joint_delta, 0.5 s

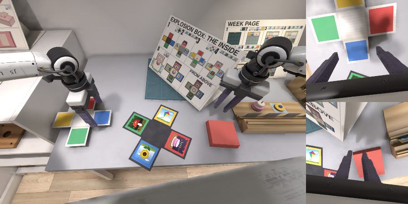R joints 74 76 -85 115 -96 78 76, 397 -342 110, 5 7 -100, -60 -80 -9, 28. L joints 94 35 -112 94 -88 70 -39, 481 174 79, 0 0 -100, 99 -11 0, 108. Torso joints 406. Base. Head -10 54. Camera 142 -13 565, 58 -10 -81, -17 -98 0

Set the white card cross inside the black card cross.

R481652523511509465735500 B500500500 E500500
